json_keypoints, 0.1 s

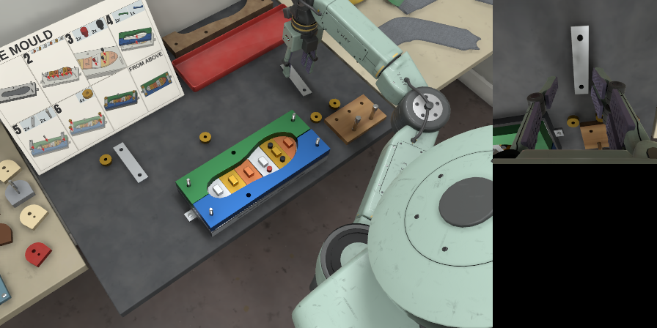R 734 -318 75, 0 1 -100, -20 -98 -1, 48. Base. Camera 143 312 1038, 39 -31 -87, -60 -80 2
{"arm": {"points": [734.7, -319.4, 194.6, 741.1, -284.4, 75.0, 727.2, -351.3, 74.2]}, "base": [0.0, 0.0, 0.000]}

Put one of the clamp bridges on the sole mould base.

{"arm": {"points": [743.1, -327.0, 177.8, 748.3, -293.5, 57.8, 737.9, -361.0, 57.9]}, "base": [0.0, -0.2, 0.000]}
